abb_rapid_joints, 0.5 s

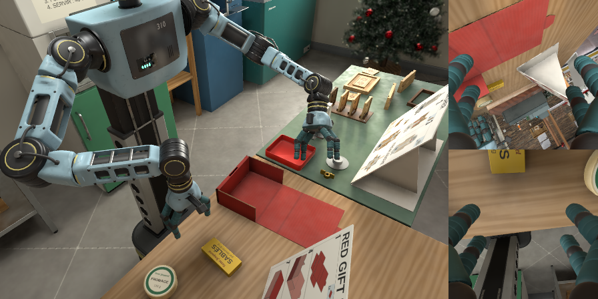R joints 41 55 -58 109 -118 89 -34, 421 -244 928, 0 0 -100, -17 -99 0, 84, tips 19 -50 131, 19 50 132, -19 50 131, -19 -50 131. L joints 42 37 -47 75 -94 53 2, 602 144 961, 37 -64 -68, 88 0 47, 98, tips 18 58 131, 19 -57 131, -19 -57 131, -19 57 131. Torso joints 800. Base. Camera 829 -543 1578, -50 58 -65, 79 62 -6
T_ROB_R: MoveAbsJ [41.0,55.0,-57.5,108.9,-117.6,89.0,-34.1], vmax, fine, tool0;
T_ROB_R: g_MoveTo 83.6;
T_ROB_R: Set_thumb [19.0,-50.0,131.5];
T_ROB_R: Set_index [18.6,49.7,131.6];
T_ROB_R: Set_middle [-18.6,49.7,131.5];
T_ROB_R: Set_ring [-18.6,-49.8,130.8];
T_ROB_L: MoveAbsJ [42.2,37.4,-46.7,75.2,-93.7,52.8,1.6], vmax, fine, tool0;
T_ROB_L: g_MoveTo 98.2;
T_ROB_L: Set_thumb [18.1,57.6,130.8];
T_ROB_L: Set_index [18.6,-56.8,131.1];
T_ROB_L: Set_middle [-18.6,-56.7,131.2];
T_ROB_L: Set_ring [-18.6,56.6,131.3];
Set_torso [800.5];
Set_base [0.0,0.0,0.0];

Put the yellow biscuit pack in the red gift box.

T_ROB_R: MoveAbsJ [40.5,55.9,-57.3,110.6,-117.6,88.9,-33.3], vmax, fine, tool0;
T_ROB_R: g_MoveTo 84.1;
T_ROB_R: Set_thumb [18.9,-50.3,131.4];
T_ROB_R: Set_index [18.6,50.1,131.5];
T_ROB_R: Set_middle [-18.6,50.1,131.4];
T_ROB_R: Set_ring [-18.6,-49.9,130.7];
T_ROB_L: MoveAbsJ [41.4,38.6,-46.6,77.4,-94.0,52.4,2.7], vmax, fine, tool0;
T_ROB_L: g_MoveTo 98.3;
T_ROB_L: Set_thumb [18.2,57.8,130.8];
T_ROB_L: Set_index [18.6,-57.1,131.0];
T_ROB_L: Set_middle [-18.6,-57.1,131.1];
T_ROB_L: Set_ring [-18.6,57.0,131.2];
Set_base [79.8,-17.2,2.9];
